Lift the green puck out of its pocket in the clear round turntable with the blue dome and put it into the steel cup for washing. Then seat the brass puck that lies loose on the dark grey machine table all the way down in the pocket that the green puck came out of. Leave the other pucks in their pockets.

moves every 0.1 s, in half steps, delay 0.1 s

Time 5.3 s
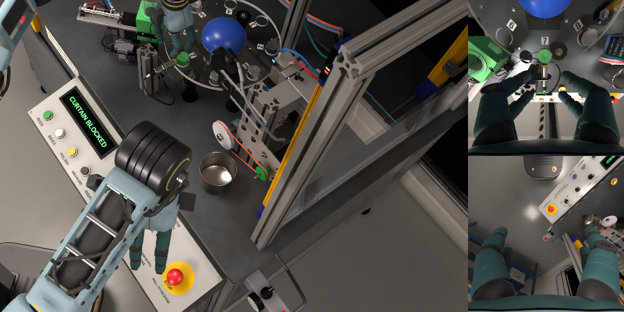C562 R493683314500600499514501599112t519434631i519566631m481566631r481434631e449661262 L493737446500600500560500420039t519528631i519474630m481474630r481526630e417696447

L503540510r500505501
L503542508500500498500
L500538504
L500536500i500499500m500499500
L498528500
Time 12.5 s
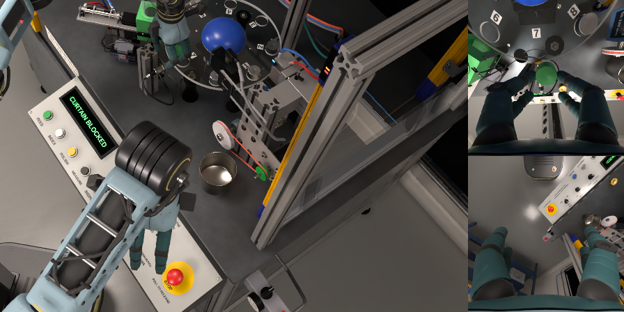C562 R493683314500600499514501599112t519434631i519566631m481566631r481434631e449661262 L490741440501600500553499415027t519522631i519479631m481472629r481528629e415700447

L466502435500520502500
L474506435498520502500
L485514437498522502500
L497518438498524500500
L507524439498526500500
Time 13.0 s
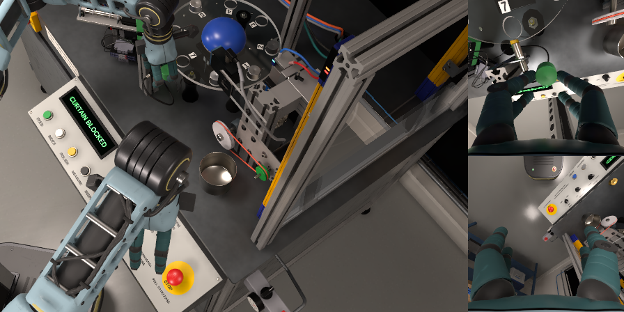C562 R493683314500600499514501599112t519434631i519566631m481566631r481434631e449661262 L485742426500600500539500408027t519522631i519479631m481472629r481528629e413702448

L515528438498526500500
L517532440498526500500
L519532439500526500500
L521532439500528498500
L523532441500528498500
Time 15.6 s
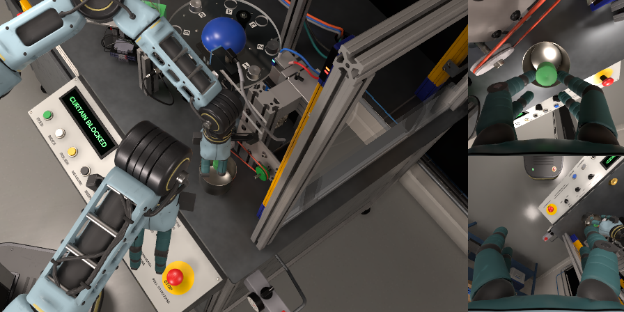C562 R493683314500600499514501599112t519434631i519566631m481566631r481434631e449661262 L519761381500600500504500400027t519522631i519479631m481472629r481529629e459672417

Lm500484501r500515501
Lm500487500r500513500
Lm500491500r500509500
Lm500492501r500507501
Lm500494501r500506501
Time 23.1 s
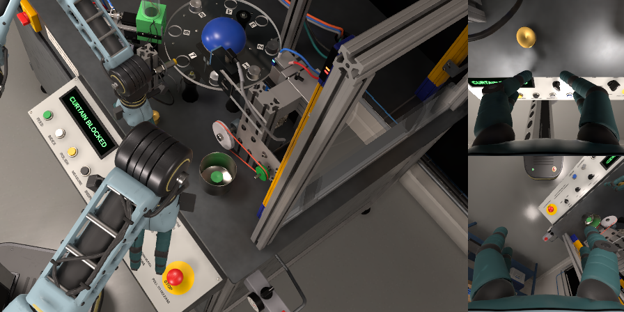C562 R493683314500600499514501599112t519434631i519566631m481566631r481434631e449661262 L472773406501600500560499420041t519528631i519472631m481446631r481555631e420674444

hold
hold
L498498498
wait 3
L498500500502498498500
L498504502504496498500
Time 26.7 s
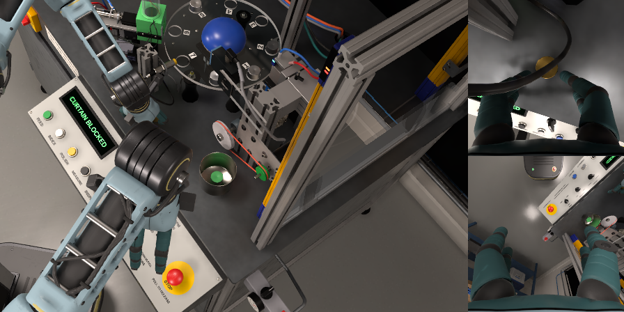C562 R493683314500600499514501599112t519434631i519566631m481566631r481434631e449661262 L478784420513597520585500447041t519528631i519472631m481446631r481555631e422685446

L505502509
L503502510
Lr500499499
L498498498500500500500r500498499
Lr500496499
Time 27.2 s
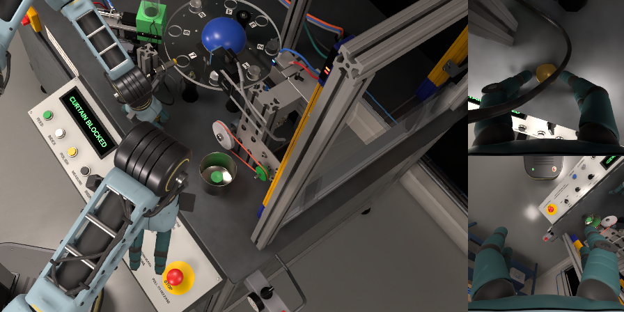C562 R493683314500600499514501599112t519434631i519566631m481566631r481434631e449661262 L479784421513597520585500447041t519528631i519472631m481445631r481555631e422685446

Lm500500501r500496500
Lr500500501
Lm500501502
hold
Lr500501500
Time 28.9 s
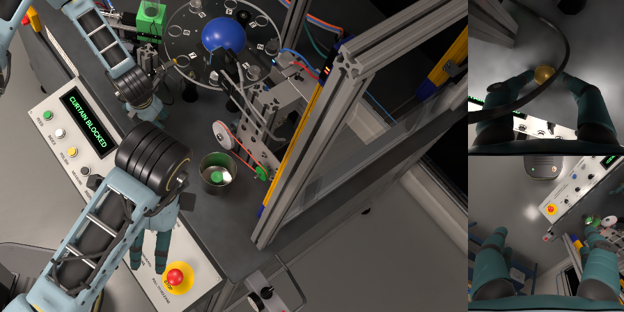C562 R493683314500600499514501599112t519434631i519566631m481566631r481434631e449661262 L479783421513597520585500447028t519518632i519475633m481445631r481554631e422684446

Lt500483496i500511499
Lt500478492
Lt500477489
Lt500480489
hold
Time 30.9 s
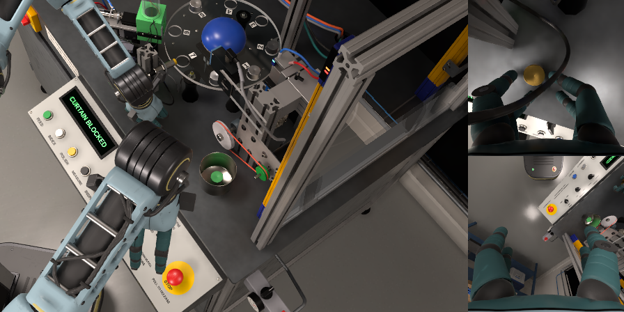C562 R493683314500600499514501599112t519434631i519566631m481566631r481434631e449661262 L479783422513597520585500447035t519510628i519459632m481483629r481519629e422684446

Lt500506502m500499501r500501501
Lt500493498i500516498m500512496r500488496
Lt500484494i500526495m500524490r500477490
Lt500482493i500526494m500522490r500478490
Lt500487496i500516496m500511496r500489496
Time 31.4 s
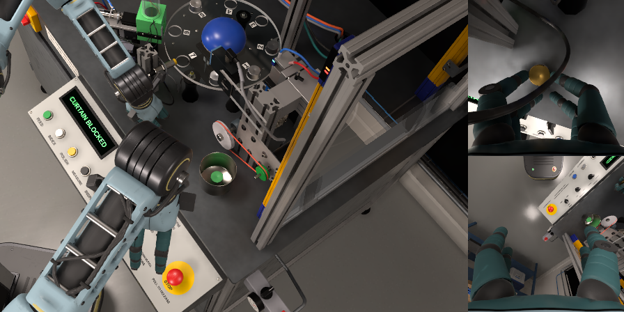C562 R493683314500600499514501599112t519434631i519566631m481566631r481434631e449661262 L479784422513597520585500447026t519512628i519470631m481495626r481507626e422684446

Lt500492499i500507499m500500501r500500501
Lt500496500i500503499m500497502r500503502
Lt500498501i500501500m500495503r500505503
Lt500499500i500500499m500494502r500506502
Lt500500501i500499500m500494502r500506502
Li500498500m500494502r500506502
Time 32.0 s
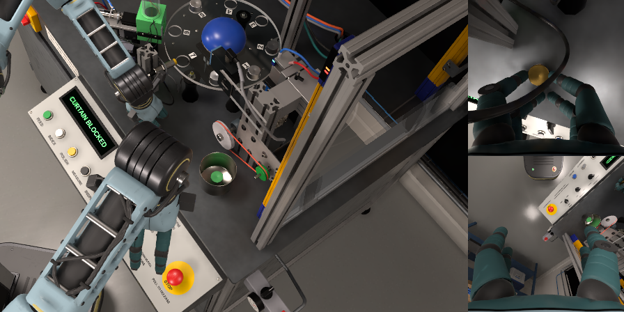C562 R493683314500600499514501599112t519434631i519566631m481566631r481434631e449661262 L479783421513597520585500447029t519511630i519466631m481490629r481512629e422684446

Lt500501500
Lt500498500i500500501m500499501r500501501
Lt500499500m500500501r500500501
Lt500504501m500495501r500504501
Lt500516501m500486501r500513501
Lt500522500m500481500r500518500
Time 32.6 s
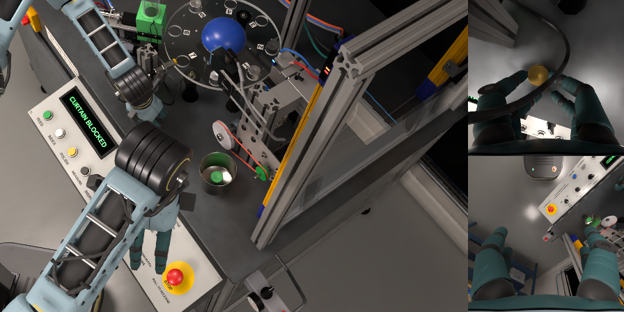C562 R493683314500600499514501599112t519434631i519566631m481566631r481434631e449661262 L479783422513597520585500447033t519513631i519465632m481483631r481517631e422684446

Lt500519499m500484500r500516500
hold
Lr500504500
Lt500501500
hold
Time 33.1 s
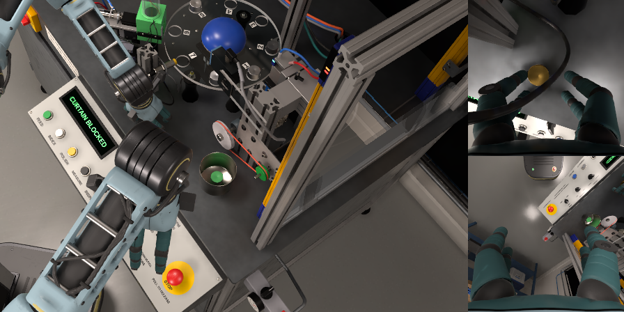C562 R493683314500600499514501599112t519434631i519566631m481566631r481434631e449661262 L479783422513597520585500447054t519535631i519465632m481466631r481535631e422684446

L496498500500504500500
L494500501500508500500
L492500501500510500500
L492498501502510500500
L492498501502510500500
L492498503500512500500
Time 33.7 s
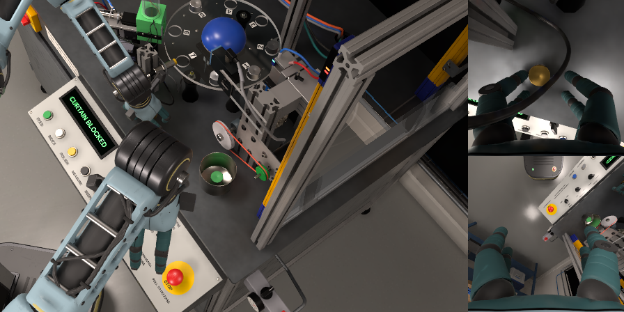C562 R493683314500600499514501599112t519434631i519566631m481566631r481434631e449661262 L479784422514597519582500442054t519535631i519465632m481465631r481535631e422682445

L490498503500512498500
L490498503500512498500
L492498503500510500500
L492498503500510500500
L492498503502510500500
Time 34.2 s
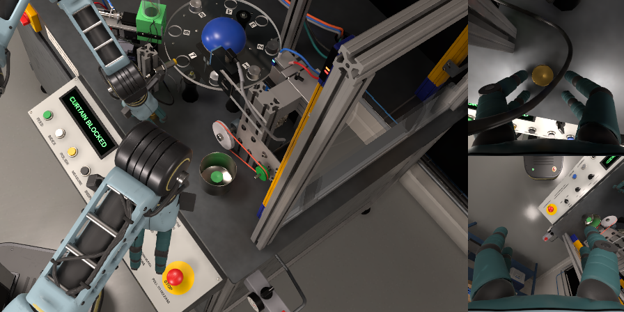C562 R493683314500600499514501599112t519434631i519566631m481566631r481434631e449661262 L477784423516597518576499435054t519535631i519465632m481465631r481535631e422677444

L492498501502512500500
L490498501500512500500
L490498501500510500500
hold
L496498498500504500500
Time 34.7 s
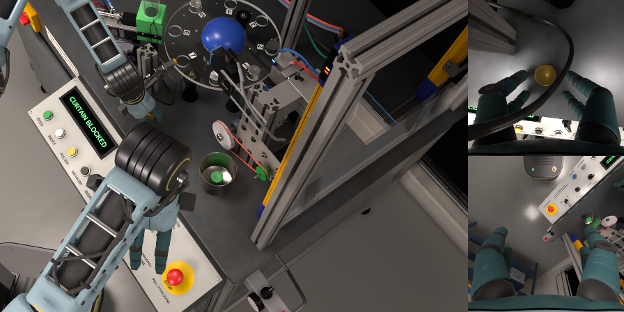C562 R493683314500600499514501599112t519434631i519566631m481566631r481434631e449661262 L476784423518597517570500429054t519535631i519465632m481465631r481535631e422674444

hold
hold
hold
L498500500t500488500i500512500m500512500r500488500
hold
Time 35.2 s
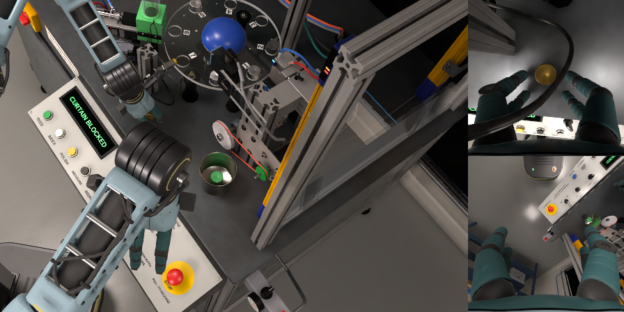C562 R493683314500600499514501599112t519434631i519566631m481566631r481434631e449661262 L476784424518597517570500428050t519533631i519467632m481467631r481533631e422674444

Lt500488500i500513500m500512500r500488500
L498498500t500496499i500507498m500506498r500493498
Lt500488496i500520493m500519494r500481494
Lt500487495i500522491m500520492r500479492
Lt500492498i500512496m500509497r500491497
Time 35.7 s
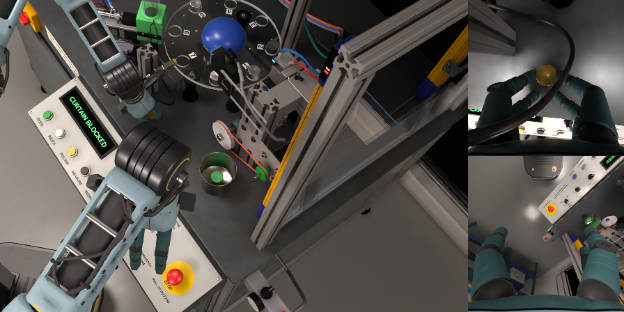C562 R493683314500600499514501599112t519434631i519566631m481566631r481434631e449661262 L476784424518597517570500428027t519522630i519479631m481485629r481515629e422674444

Li500511497m500500501r500500501
Lt500494499i500510498m500495503r500505503
L498498498t500494499i500509498m500495502r500505502
Lt500495499i500508498r500504501
Lt500496499i500507498m500496501r500504501
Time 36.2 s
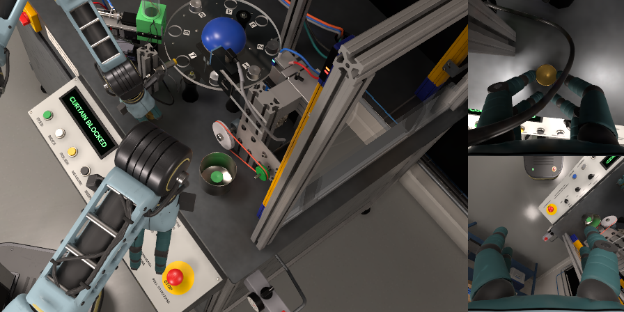C562 R493683314500600499514501599112t519434631i519566631m481566631r481434631e449661262 L476784424518597517570500428027t519522631i519479631m481487628r481513628e422674444

Lr500503501
Li500506498r500503501
hold
Li500507498r500501500
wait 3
Lt500493498i500512496m500505498r500494498
Lt500491497i500515495m500508497r500492497
Lt500489497i500517494m500509497r500491497
Li500517495
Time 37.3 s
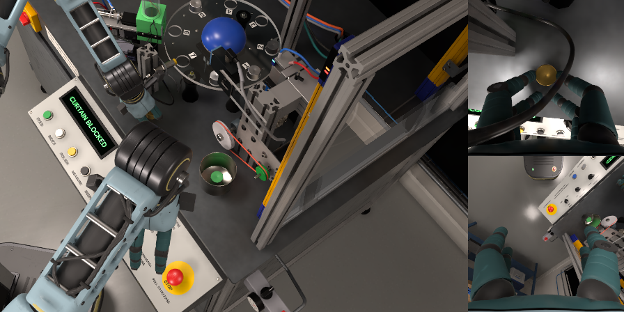C562 R493683314500600499514501599112t519434631i519566631m481566631r481434631e449661262 L476784424518597517569500428027t519521630i519479631m481490627r481511627e422674444

L498496496i500516495m500502500
L497494492t500490497r500499500
L497494488t500491498i500515496m500499501r500501501
L496492484t500492498i500514496m500498501r500502501
L494492481i500513496r500502501
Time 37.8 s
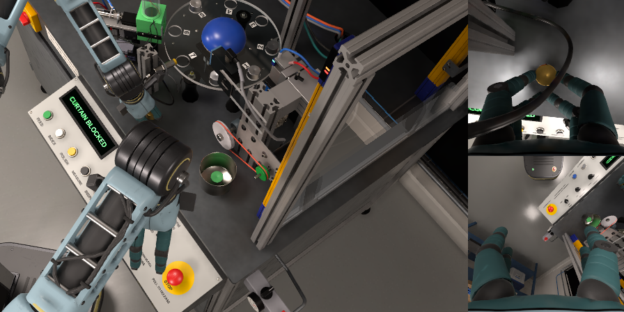C562 R493683314500600499514501599112t519434631i519566631m481566631r481434631e449661262 L476783423518597517569500428026t519521631i519479631m481492627r481508627e422675444

L493490477t500493498m500498501r500502501
L493490475i500512496m500498501r500502501
L493488473i500511497m500498501r500502501
L493490473t500492498i500513496m500500499r500500499
L491490473t500491497i500515495m500503499r500497499
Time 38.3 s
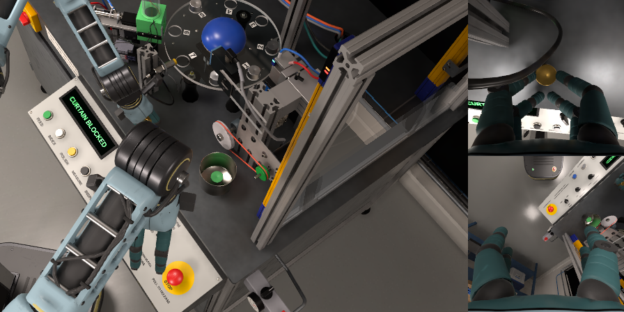C562 R493683314500600499514501599112t519434631i519566631m481566631r481434631e449661262 L475782418518597517570500428027t519521631i519478631m481490628r481510628e422676444

L493492475t500489497i500517494m500505498r500495498
L493492477t500488496i500520493m500506498r500494498
L492494479t500486496i500522492m500506497r500494497
L492494483
L494496487t500487496i500521492m500504498r500496498
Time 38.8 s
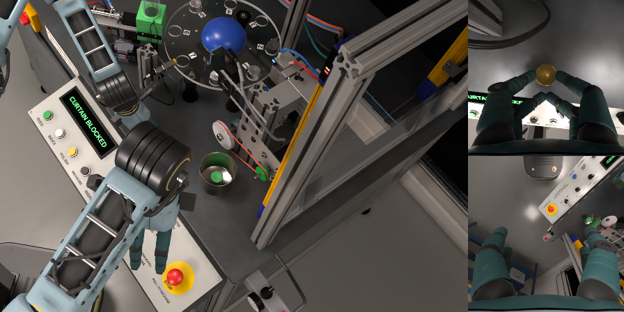C562 R493683314500600499514501599112t519434631i519566631m481566631r481434631e449661262 L474780413518597517570500428026t519521631i519479631m481494626r481506626e422678444

Lt500488496i500520493m500503499r500497499
Lt500489496i500519493m500502499r500498499
Li500518493m500501499r500499499
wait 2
Lt500490498i500518494m500485505r500515505
hold
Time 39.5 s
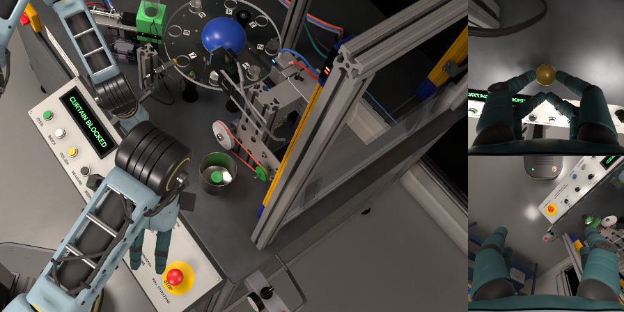C562 R493683314500600499514501599112t519434631i519566631m481566631r481434631e449661262 L474780412518597517570500428026t519521631i519479631m481493626r481507626e422678445

Lt500490497m500485504r500515504
Lm500484503r500516503
Lm500484502r500516502
Lm500484502r500516502
Lm500484500r500516500
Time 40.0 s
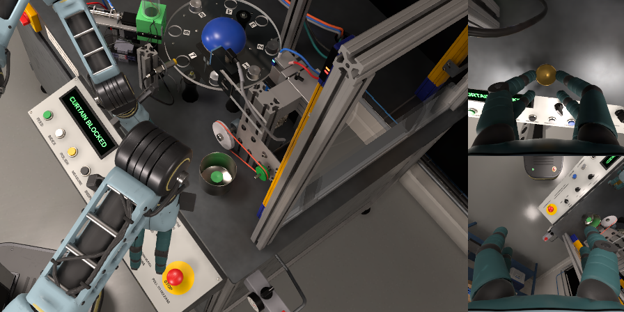C562 R493683314500600499514501599112t519434631i519566631m481566631r481434631e449661262 L474780412518597517570500428026t519521631i519479631m481471632r481529632e422678445

Lm500484499r500516499
Lm500484499r500516499
hold
hold
hold
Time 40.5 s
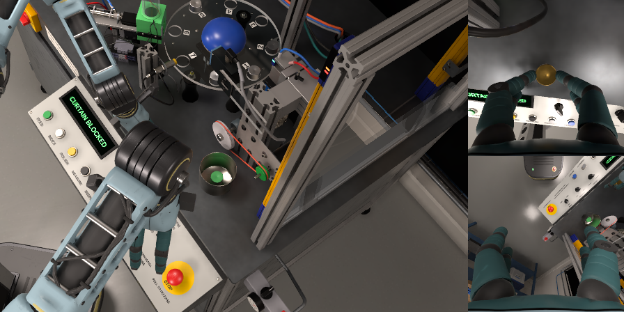C562 R493683314500600499514501599112t519434631i519566631m481566631r481434631e449661262 L474780412518597517570500428026t519521631i519479631m481448632r481552632e422678445

hold
L496486498
L494476497
L495464494
L495456494
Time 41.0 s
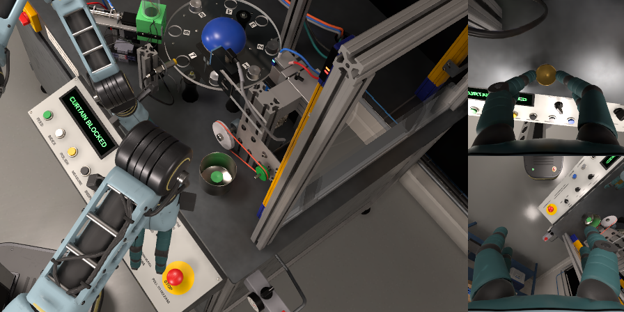C562 R493683314500600499514501599112t519434631i519566631m481566631r481434631e449661262 L473777411518597517570500428026t519521631i519479631m481447632r481553632e421675444

L495448494
L495444494
L496438496
L496434500500502500500e475440477
L496432504500506500500e469440473
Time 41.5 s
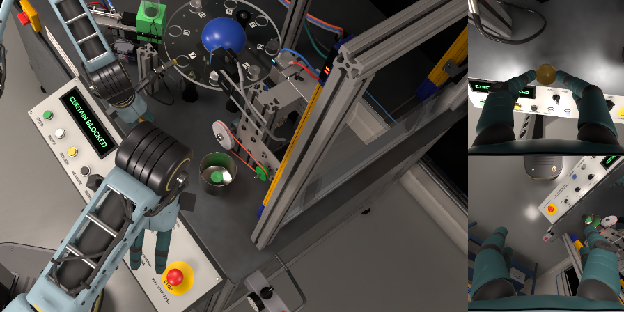C562 R493683314500600499514501599112t519434631i519566631m481566631r481434631e449661262 L473765411518597517569499428026t519521631i519479631m481447632r481553632e417663440

L497434508500508500500
L495434511500510500500
L497434510500510500500
L500436514500510500500
L504440520502510500500
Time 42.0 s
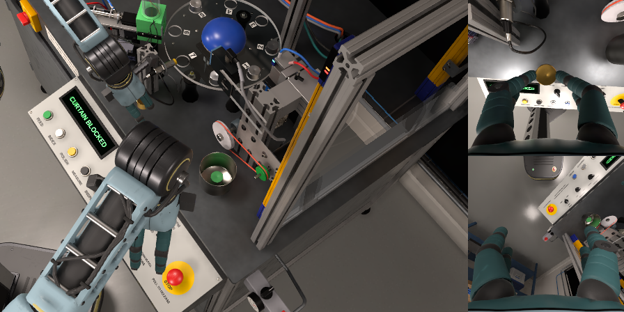C562 R493683314500600499514501599112t519434631i519566631m481566631r481434631e449661262 L473752413519597515564499424026t519521631i519479631m481447632r481553632e409653436

L511450529502510500500
L516458534500510500500
L521468544500508500500
L526472547500508500500
L528476551502510500500
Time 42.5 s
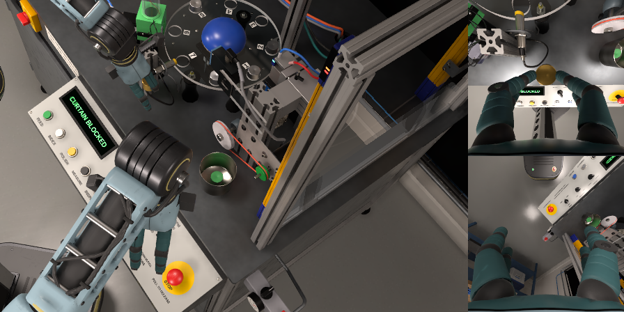C562 R493683314500600499514501599112t519434631i519566631m481566631r481434631e449661262 L477742422520597514558499419026t519521631i519479631m481447632r481553632e401652434

L528478553502510500500
L528482555502510500500
L528486555502508498500
L528492553500506498500
L530496553500506498500
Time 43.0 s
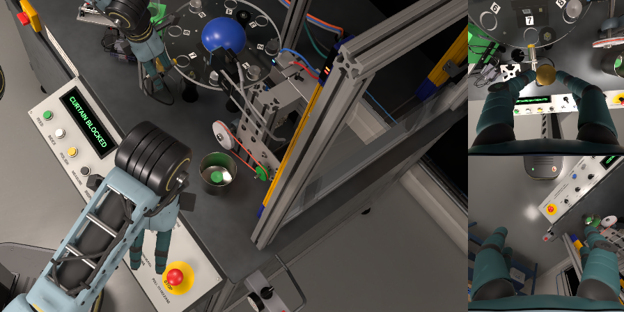C562 R493683314500600499514501599112t519434631i519566631m481566631r481434631e449661262 L483739433521597512553499415026t519521631i519479631m481447632r481553632e401654436

L530500553
L532502551502504500500
L530508549502504500500
L527514543502504498500
L518526534502504498500
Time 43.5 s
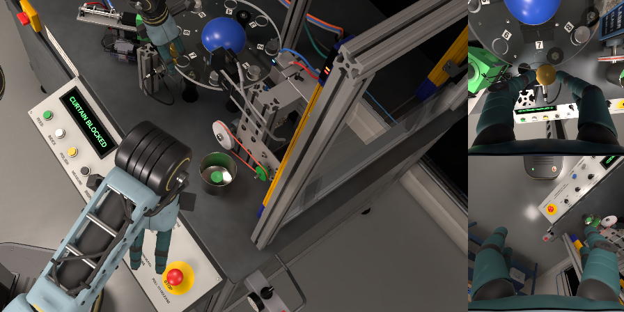C562 R493683314500600499514501599112t519434631i519566631m481566631r481434631e449661262 L491740444521597511550499413026t519521631i519479631m481447632r481553632e405660440

L513534523
L508538513
L503538506
L500534500
L498528498
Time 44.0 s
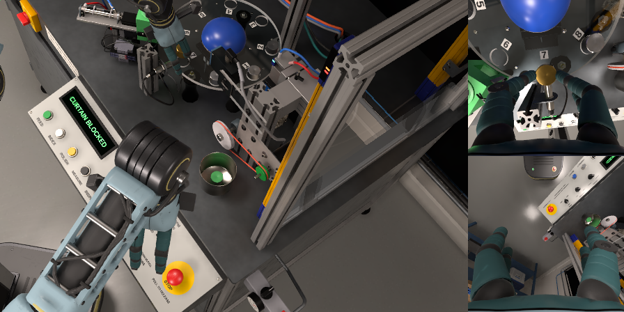C562 R493683314500600499514501599112t519434631i519566631m481566631r481434631e449661261 L494749449522597511548499413026t519521631i519479631m481447632r481553632e410665442

L496518496
hold
hold
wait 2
L498498500
L500500500
